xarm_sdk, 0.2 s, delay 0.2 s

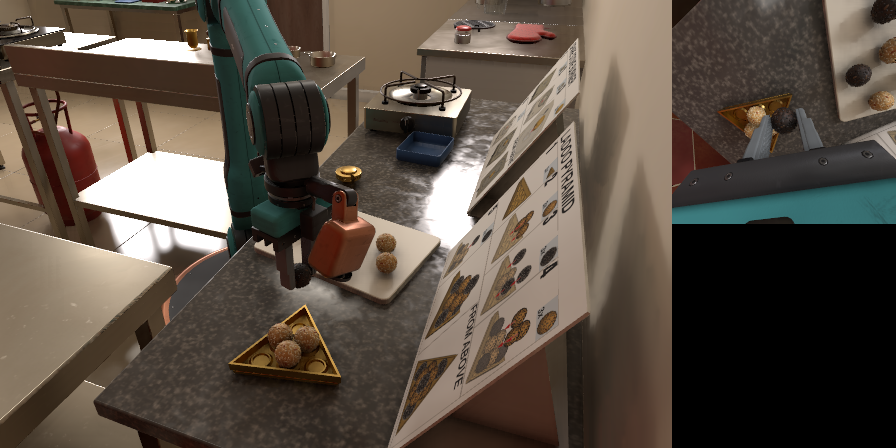R 580 26 95, 0 0 -100, -59 81 0, 34. Camera 1147 -57 528, -82 20 -53, 25 97 -2
arm.set_servo_cartesian([580.3, 25.6, 95.1, 179.8, -0.2, -143.7])
arm.set_gripper_position(259)

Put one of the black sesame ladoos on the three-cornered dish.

arm.set_servo_cartesian([655.4, 25.2, 86.3, 179.9, 0.0, -143.7])
arm.set_gripper_position(234)
